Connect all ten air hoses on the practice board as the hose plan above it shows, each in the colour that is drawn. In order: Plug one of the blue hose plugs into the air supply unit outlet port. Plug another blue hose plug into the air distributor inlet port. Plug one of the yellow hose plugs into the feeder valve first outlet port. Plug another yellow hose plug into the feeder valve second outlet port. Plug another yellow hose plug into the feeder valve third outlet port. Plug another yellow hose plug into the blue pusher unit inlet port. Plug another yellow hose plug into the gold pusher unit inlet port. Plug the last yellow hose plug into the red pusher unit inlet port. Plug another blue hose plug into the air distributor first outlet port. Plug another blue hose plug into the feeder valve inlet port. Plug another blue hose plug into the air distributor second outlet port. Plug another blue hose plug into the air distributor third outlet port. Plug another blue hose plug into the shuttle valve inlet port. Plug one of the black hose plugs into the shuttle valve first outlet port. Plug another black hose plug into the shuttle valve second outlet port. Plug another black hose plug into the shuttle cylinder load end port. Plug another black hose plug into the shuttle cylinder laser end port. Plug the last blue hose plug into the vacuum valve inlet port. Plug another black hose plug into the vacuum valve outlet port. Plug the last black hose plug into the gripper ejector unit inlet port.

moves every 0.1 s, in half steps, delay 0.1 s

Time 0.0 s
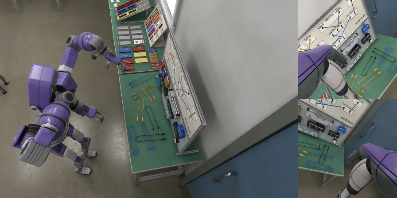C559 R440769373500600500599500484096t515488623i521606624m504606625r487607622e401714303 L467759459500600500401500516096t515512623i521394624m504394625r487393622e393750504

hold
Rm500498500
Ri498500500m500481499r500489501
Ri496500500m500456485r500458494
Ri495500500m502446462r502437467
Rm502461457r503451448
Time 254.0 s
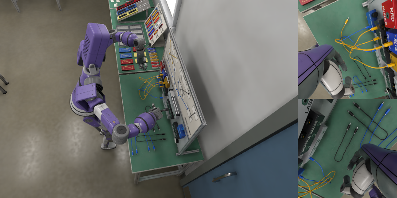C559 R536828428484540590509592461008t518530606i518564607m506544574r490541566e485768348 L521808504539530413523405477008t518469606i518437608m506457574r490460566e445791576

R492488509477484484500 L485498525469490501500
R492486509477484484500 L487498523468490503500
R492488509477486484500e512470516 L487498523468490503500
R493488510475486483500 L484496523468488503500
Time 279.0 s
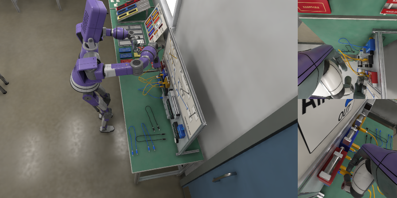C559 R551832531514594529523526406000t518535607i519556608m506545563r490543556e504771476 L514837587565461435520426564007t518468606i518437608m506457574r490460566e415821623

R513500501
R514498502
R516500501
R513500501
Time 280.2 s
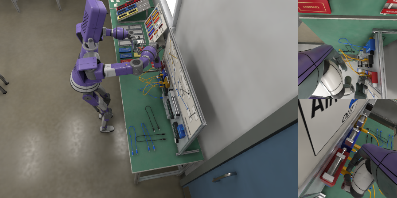C559 R552832531515594530523526406000t518535607i519556608m506545563r490544556e503771477 L514837587565461435520426564007t518468606i518437608m506457574r490460566e415821623

R500498500
R497498500
hold
R496498499
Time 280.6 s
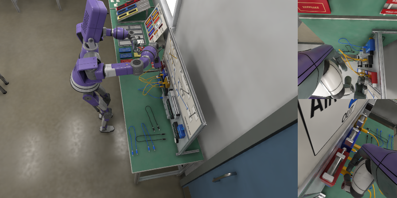C559 R552832531515594530523526406000t518535607i519556608m506545563r490544556e504771476 L515837587565461435520426564007t518468606i518437608m506457574r490460566e415821623

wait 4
R497498500
R500498500t503519488i504482487
Rt501507497i501493497
Rt500499500i500501500
Rt500498500
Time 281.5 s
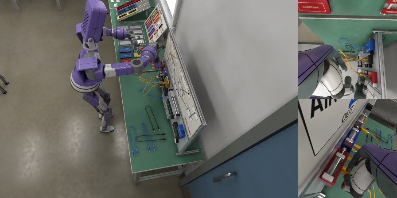C559 R552832531515594530523526406001t518535607i518556609m506545563r490544556e503771476 L515837587565461435520426564007t518468606i518437608m506457574r490460566e415821623

Rt500498500i500502500
Rt500497500i500502500
Rt500495500i499507500m500499502r500499501
Rt500497499i499506499m500499506r500498505
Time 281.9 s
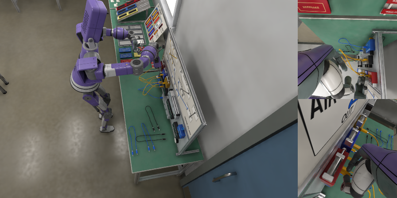C559 R552832531515594530523526406006t518531607i518560608m506545563r490543556e503771476 L515837587565461435520426564007t518468606i518437608m506457574r490460566e415821623

Rm500498507r500499505
Rm500499507r500499505
Rm500500505r500499505
Rm500501504
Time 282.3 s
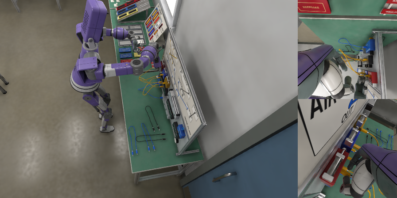C559 R552832531515594530523526406009t518530606i518564608m506543571r490542562e503771476 L515837587565461435520426564007t518468606i518437608m506457574r490460566e415821623

Rr500499503
hold
hold
R483496498500498500500 L497498500503500494500
R462488497500494500500 L493496502508502486500
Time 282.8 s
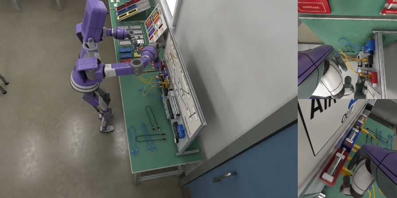C559 R552832531515594530523526406009t518530606i518564608m506544574r490540566e504771475 L515837587565461435520426564007t518468606i518437608m506457574r490460566e415821623

R446468497500488500500 L487494502515504478500
R440454494500484500500 L483490504519506471500
R438454481500484500500 L483488504520506469500
R442460466499488501500 L485490502520506469500
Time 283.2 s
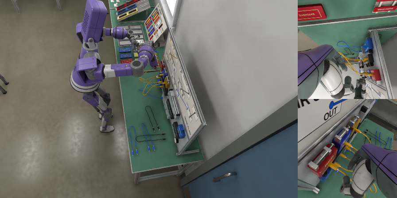C559 R540824530513594531532526409009t518530606i518564608m506544574r490540566e504765466 L511835587555458428508417555007t518468606i518437608m506457574r490460566e412821623

R440462450500492503500e492466435 L487488502518506468500
R438466440e484452431 L486488503518504468500t500501500
R438470435 L486488503520504469500
R436470433499500501500e474454433 L486488503521506468500
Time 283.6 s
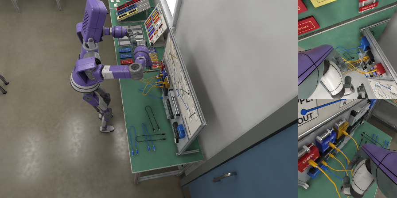C559 R527816519511594532536526411009t518530606i518564608m506544574r490540566e501757452 L508832587542458420489410542007t518469606i518437608m506457574r490460566e410820624

R436468433e469448436 L486492503521506468500
R439468439 L486490503520506469500
R454480455 L485494505520508472500
R471488473 L486496506521508471500
